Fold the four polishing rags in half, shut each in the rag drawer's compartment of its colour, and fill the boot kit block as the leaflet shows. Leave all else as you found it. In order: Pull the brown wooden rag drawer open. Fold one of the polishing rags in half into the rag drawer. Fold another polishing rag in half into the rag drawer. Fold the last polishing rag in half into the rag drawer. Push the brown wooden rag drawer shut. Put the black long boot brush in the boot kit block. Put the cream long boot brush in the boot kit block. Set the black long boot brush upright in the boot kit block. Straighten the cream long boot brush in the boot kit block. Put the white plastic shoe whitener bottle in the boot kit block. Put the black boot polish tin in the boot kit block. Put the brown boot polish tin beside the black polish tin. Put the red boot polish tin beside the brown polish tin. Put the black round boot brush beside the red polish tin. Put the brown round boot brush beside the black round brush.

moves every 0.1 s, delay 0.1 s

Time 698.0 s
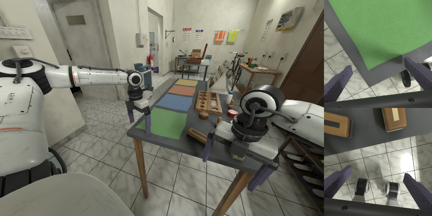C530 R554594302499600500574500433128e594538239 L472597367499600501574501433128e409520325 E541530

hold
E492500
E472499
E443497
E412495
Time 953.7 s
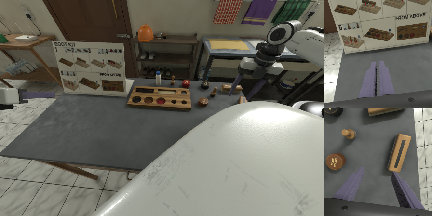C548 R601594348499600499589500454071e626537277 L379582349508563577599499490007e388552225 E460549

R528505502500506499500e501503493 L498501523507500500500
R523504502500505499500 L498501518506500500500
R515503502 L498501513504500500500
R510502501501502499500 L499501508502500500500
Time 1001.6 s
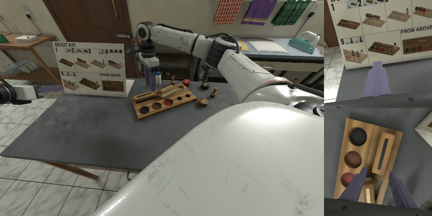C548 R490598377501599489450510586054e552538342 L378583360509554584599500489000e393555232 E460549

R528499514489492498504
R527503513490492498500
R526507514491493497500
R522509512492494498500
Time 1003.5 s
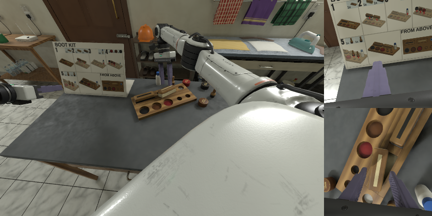C548 R510601386509593464437533570056e529538339 L378583360509554584599500489000e393555232 E460549

R500504499
R501505498
R501505498501500500500
R501505499502500499500
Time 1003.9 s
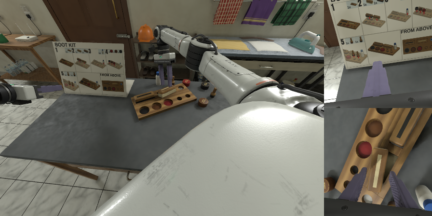C548 R510603385510593465437533570056e536539341 L378583360509554584599500489000e393555232 E460549

R502505498
R501505498501500500500
R500505498501500500500
R500505498501500499500
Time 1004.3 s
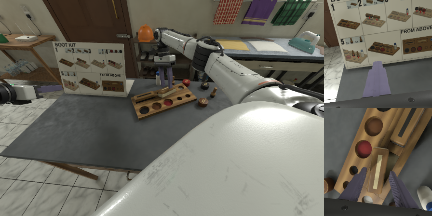C548 R511606384511594467437532571056e541541341 L378583360509554584599500489000e393555232 E460549

R501505498501500499500
R501505498501500499500
R501505499501500500500
R501505499501500500500e506499501
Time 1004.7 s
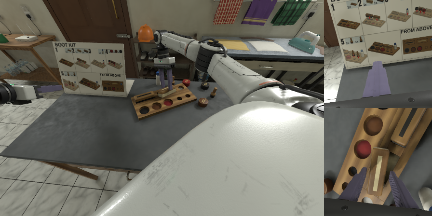C548 R511608383513594469437532571056e543542342 L378583360509554584599500489000e393555232 E460549

R501505498501500499500
R500503499
R500503499501500500500
hold
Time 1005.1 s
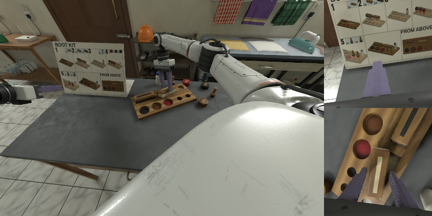C548 R511610383513594470438532572056e545542342 L378583360509554584599500489000e393555232 E460549

hold
R500500500
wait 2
R500500500500500500460
R500500500500500500460
R500500500500500500460
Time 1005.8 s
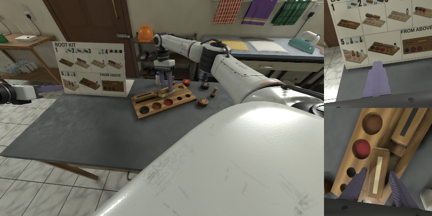C548 R511610383513595470438531572056e546542342 L378583360509554584599500489000e393555232 E460549

hold
R500500500500500500490
R500500500500500500490
R500500500500500500490
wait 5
R500499500501500500500
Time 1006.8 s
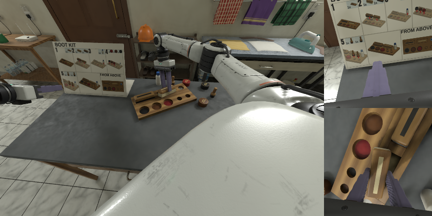C548 R511610383513595470438531572039e546542342 L378583360509554584599500489000e393555232 E460549

R500497500502501500500
R500495501504503501500
R500495501505505502500
R499496501507506502500
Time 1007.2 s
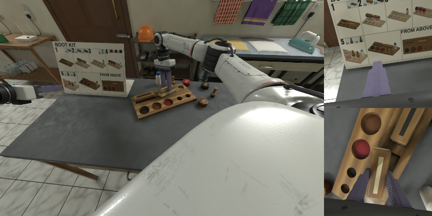C548 R511608383511596476441526576039e552541342 L378583360509554584599500489000e393555232 E460549

R499497502507507502500
R499499503507507502500
R499501503508507502500
R499501502508506502500
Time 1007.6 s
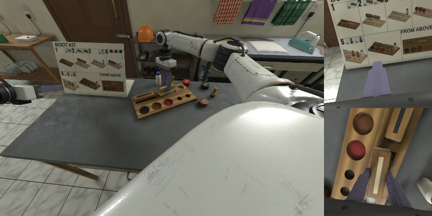C548 R511608384507599487449515585039e560541341 L378583360509554584599500489000e393555232 E460549

R500500503508506502500
R500500503508507502500
R500501502507506502500
R500501501504504502500
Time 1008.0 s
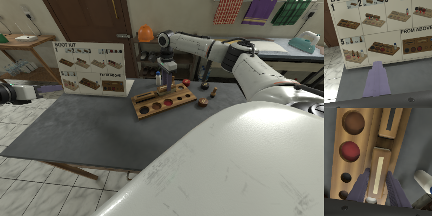C548 R511608385503600498457503590039e567541340 L378583360509554584599500489000e393555232 E460549

R500500501502502501500
hold
R500500500501500500500
hold
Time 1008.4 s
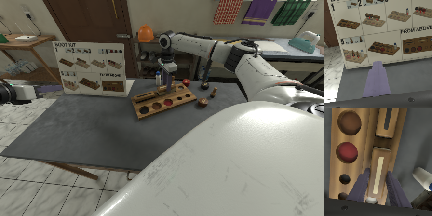C548 R511608386502600501458500591039e569541339 L378583360509554584599500489000e393555232 E460549

hold
hold
hold
R501500499500501500500
R501501499
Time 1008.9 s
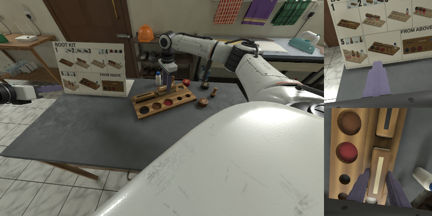C548 R511608385502600501459500591039e569541339 L378583360509554584599500489000e393555232 E460549

R501501499500501500500
R500502499
R500503500
R500503500
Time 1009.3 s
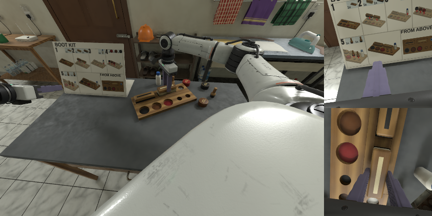C548 R511610385502600501460500592039e570542339 L378583360509554584599500489000e393555232 E460549

R500503500
R500503500
R500503500
R500503500
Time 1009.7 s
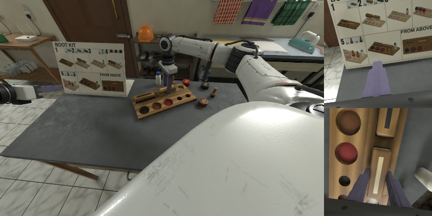C548 R511611385502600501460500592039e570542339 L378583360509554584599500489000e393555232 E460549

R500503500
R500504500
R500504500
R500503500
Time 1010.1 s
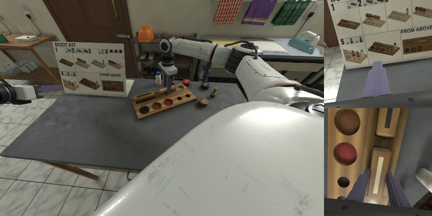C548 R511613385502600501460500592039e569543339 L378583360509554584599500489000e393555232 E460549

R500503500
R500504500
R500505500
R500500500
hold
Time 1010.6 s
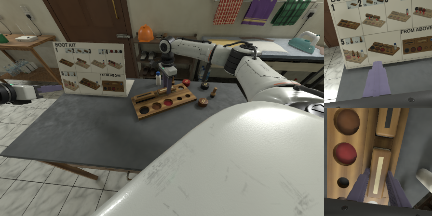C548 R511613385503600501460500592039e569543340 L378583360509554584599500489000e393555232 E460549

hold
hold
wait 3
R500500500500501500500
R500500500500502500500
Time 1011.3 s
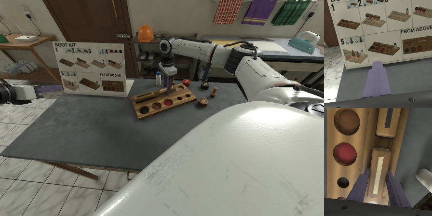C548 R511613385502600501460500592039e569543339 L378583360509554584599500489000e393555232 E460549

R500500500500503500500
R500500500500503500500
R500500500500504500500
R500500500500506500500
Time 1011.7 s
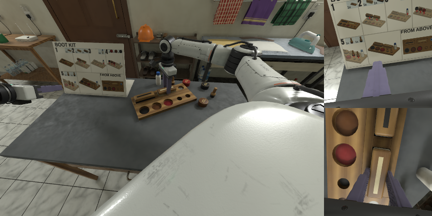C548 R511613385503600501463500593039e569543339 L378583360509554584599500489000e393555232 E460549

R500500500500508500500
R500500500500509500500
R500500500500511500500
hold
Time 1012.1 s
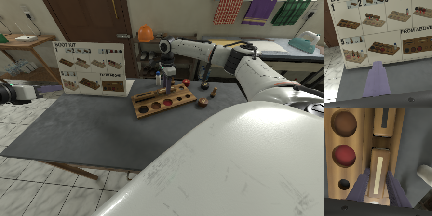C548 R511613385503600501472500596039e569543339 L378583360509554584599500489000e393555232 E460549

R501500500500506500500
R501500500500506500500
hold
R500500501500506500500
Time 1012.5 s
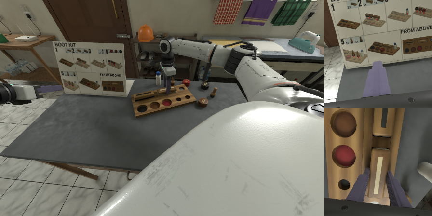C548 R511613385503600501475500597040e569543339 L378583360509554584599500489000e393555232 E460549

R500500501500507500500
R500500501500508500500
R500500500500508500500
R500500500500509500500
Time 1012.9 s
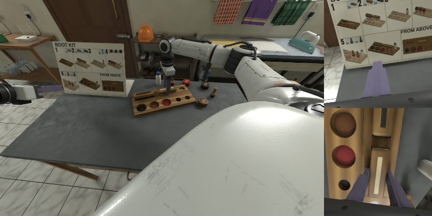C548 R511613385503600500482500598040e569543339 L378583360509554584599500489000e393555232 E460549

R500500500500508500500
R500500500500506500500
R500500500500505500500
R500500500500505500500
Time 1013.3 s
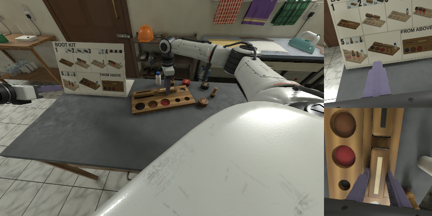C548 R511613385503600500487500599040e569543339 L378583360509554584599500489000e393555232 E460549

R499500500500506500500
R499500501500506500500
R500500501500506500500
R500500500500505500500
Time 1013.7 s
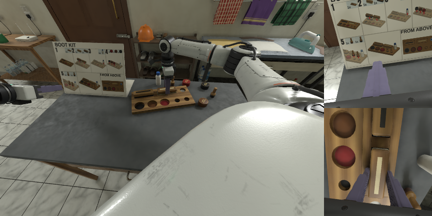C548 R511613385503600500490500600040e569543339 L378583360509554584599500489000e393555232 E460549

R500500500500505501500
R500501500500506501500
R500501500500506500500
R500501500500506500500
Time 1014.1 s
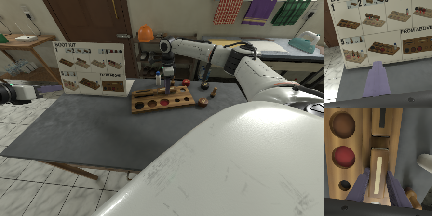C548 R511613385503600500493500600040e569544339 L378583360509554584599500489000e393555232 E460549

R500501500500506500500
R500501500500506500500
R501500500500506500500
R501500500500507500500
